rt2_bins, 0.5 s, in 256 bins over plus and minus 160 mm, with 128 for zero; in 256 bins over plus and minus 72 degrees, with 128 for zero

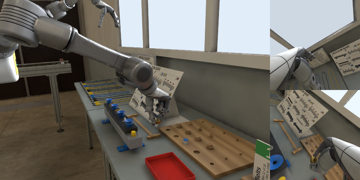R 540 -663 111, 0 1 -100, 98 20 0, 11, tips 15 32 134, 17 70 136, 7 49 68, -11 46 60. L 674 -30 506, 0 0 -100, -100 0 0, 104, tips 9 10 133, 25 -112 135, 6 -113 135, -11 -113 131. Camera 85 -1242 415, 51 82 -24, 84 -54 -5

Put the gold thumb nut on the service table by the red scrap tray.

0 132 118 72 127 129 124 255 128 128 128 128 128 128 128 128 128 128 128 128 128 128 128 128 128 128 0 128 128 128 128 128 128 128 128 128 128 128 128
